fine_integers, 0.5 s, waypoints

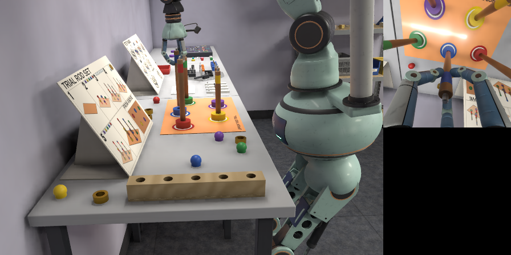R 409 -240 211, -2 -3 -100, 34 94 -4, 13, tips 0 -16 144, 13 7 143, -11 7 143. Base. Camera 347 1066 433, 1 -94 -35, -100 0 -4
40872,-24038,21098,-5316,-30765,577,1292,0,-1568,14413,1260,727,14338,-1128,677,14291,0,0,0

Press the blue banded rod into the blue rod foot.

40984,-24041,19108,-5313,-30759,574,0,0,572,13161,-1339,-807,12333,1343,-741,12416,4,0,0
